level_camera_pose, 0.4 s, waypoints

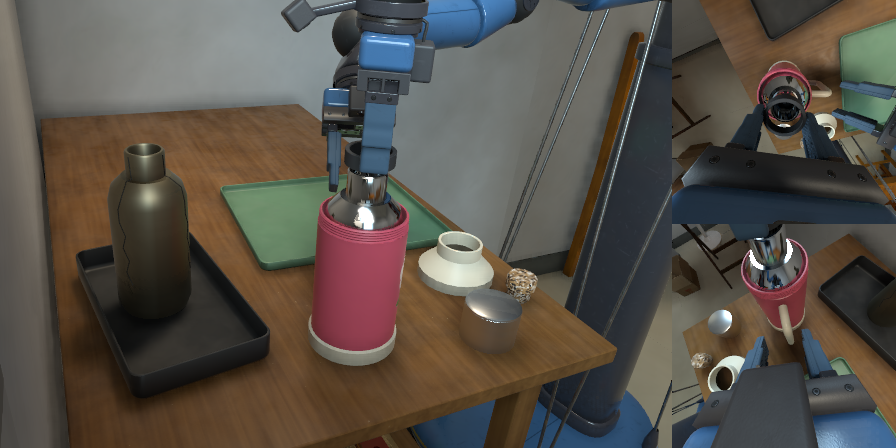R 49 303 712, 3 71 -71, -100 0 -4, 50. L 57 215 592, 0 100 0, 8 0 100, 54. Base. Camera 461, 3 46 89, 100 -7 0
R512576428503571429400500496050 L514554398500600500508500600054 B500500500

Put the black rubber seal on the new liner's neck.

R511583420505571429400500493050 L514561399500600500508500600044
